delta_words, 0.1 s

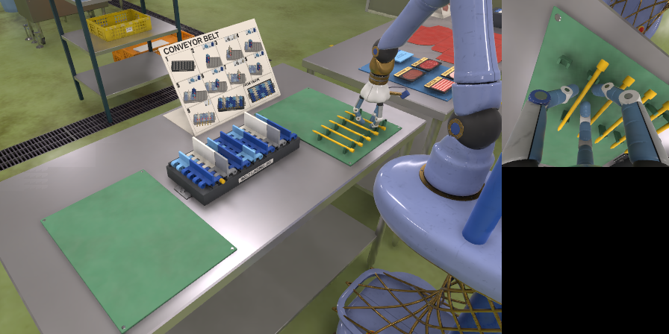R 400 699 1124, 0 100 0, -72 0 -69, 25, tips 0 -20 147, 18 10 146, -18 10 146. Base. Camera 725, 0 62 78, 100 0 0

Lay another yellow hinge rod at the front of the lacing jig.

R right 0 close 9t500505500i497498500m504498500 B500500500
